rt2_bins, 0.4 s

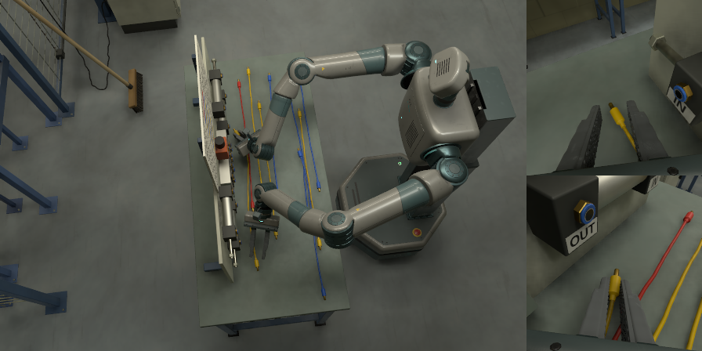R 780 -191 867, 38 -67 -64, -87 -49 -1, 15. L 754 363 914, 23 73 -64, 95 -30 0, 36. Base. Camera 712 777 2715, -1 -38 -93, -99 12 -4

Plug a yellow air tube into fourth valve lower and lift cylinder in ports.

0 128 128 129 128 128 128 255 133 138 106 127 128 129 182 128 128 128
